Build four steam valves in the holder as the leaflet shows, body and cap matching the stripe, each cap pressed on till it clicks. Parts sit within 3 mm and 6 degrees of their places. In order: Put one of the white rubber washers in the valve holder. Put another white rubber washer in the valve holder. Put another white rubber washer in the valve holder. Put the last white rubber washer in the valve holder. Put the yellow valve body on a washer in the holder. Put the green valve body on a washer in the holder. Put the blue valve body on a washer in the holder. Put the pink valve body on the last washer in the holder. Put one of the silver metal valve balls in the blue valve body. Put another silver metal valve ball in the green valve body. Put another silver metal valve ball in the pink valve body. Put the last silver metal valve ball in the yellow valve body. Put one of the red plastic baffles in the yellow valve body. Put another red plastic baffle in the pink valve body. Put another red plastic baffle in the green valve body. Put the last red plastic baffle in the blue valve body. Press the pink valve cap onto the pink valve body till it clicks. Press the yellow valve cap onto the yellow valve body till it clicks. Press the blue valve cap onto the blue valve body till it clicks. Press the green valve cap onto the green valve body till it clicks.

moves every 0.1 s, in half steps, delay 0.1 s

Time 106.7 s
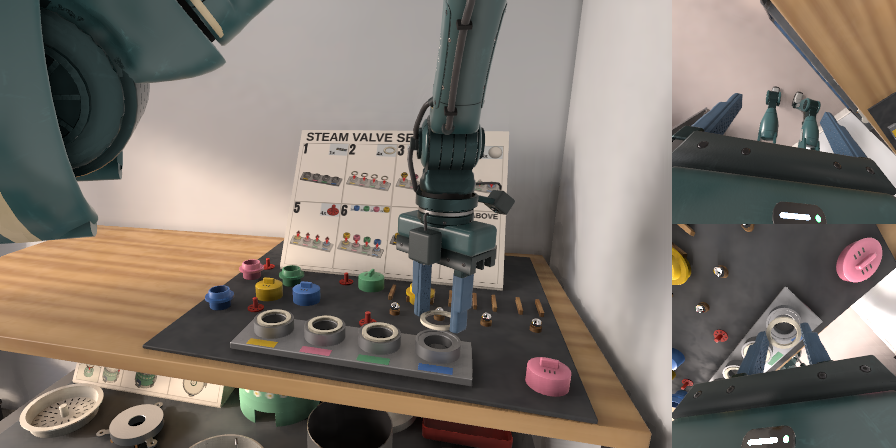C515 R529567375500600500561500421046e519453329 L347524377499600500596500527110e287486335

R499522498
R500516500
R500510500
R500506500
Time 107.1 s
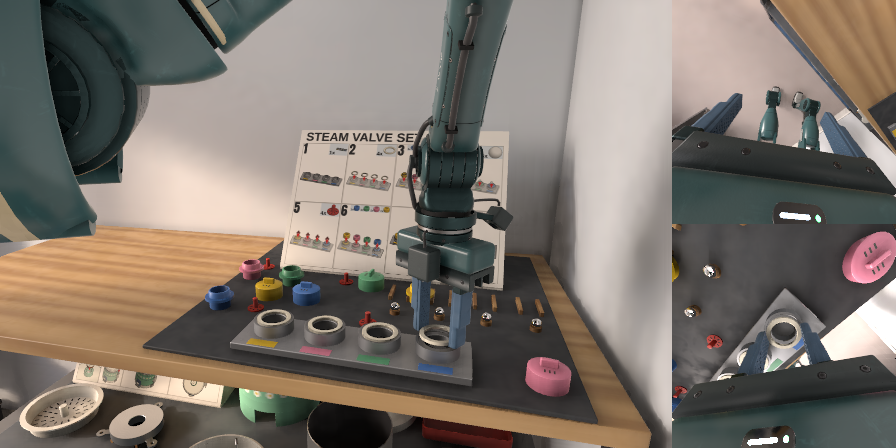C515 R529571375500600500561500421046e520455331 L347524377499600500596500527110e287486335

R500504500500500500514
R500502500500500500509
hold
hold
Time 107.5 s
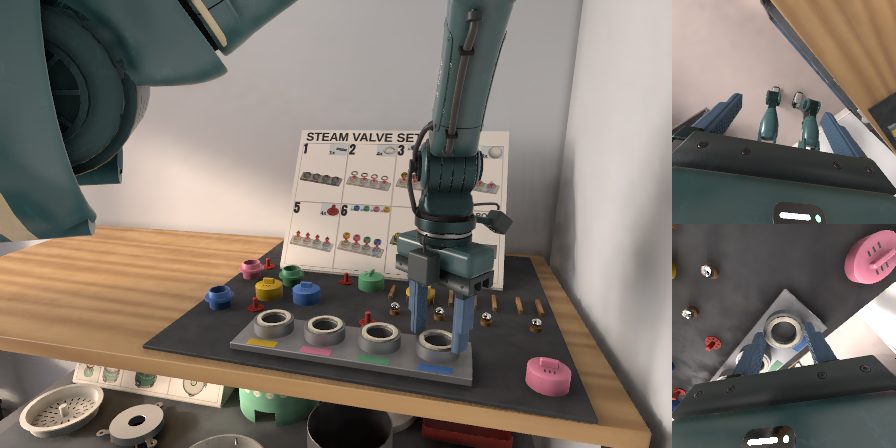C515 R529571375500600500561500421055e520455331 L347524377499600500596500528110e287486335

R501498502
R502484506
R502472518
R503474554e501506515
R507484589e509530537
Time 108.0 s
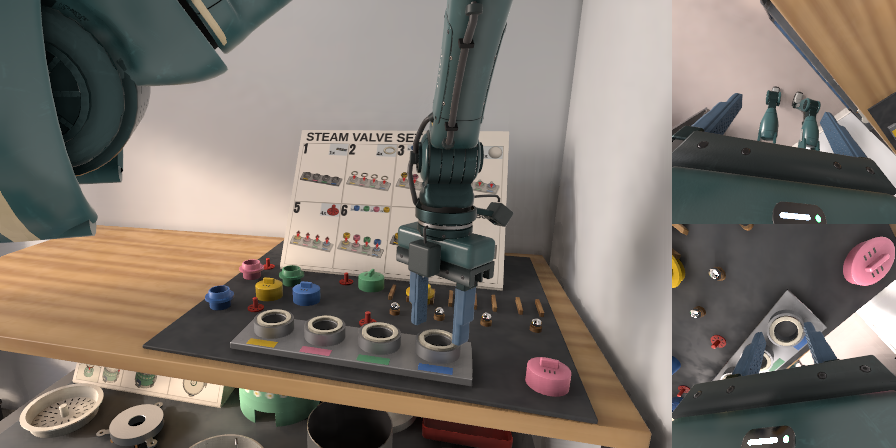C515 R529567380501600500561500421055e520455332 L347524376499600500596500527110e287486335

R508494605e516550545
R507498608500500500491e518562549
R506500604500498500500e514568550
R504502599e511572547
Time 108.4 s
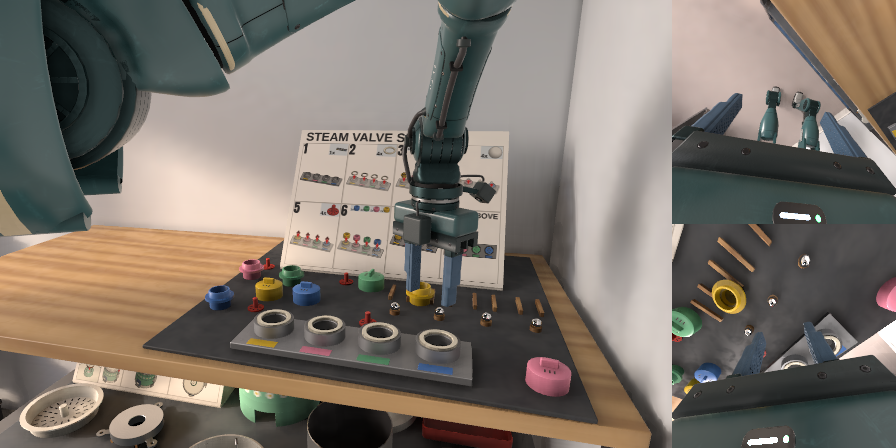C515 R531566401500600500561500421046e524468342 L347524377499600500596500527110e287486335

R505502579e505560538
R504500558
R501498532
R500500511
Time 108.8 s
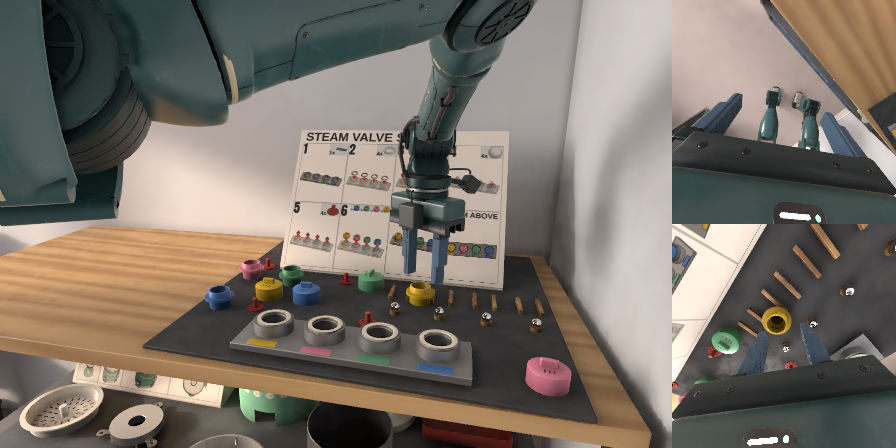C515 R532566416500600499561499421046e524477349 L347524377499600500596500528110e287486335

hold
R501500502
hold
hold
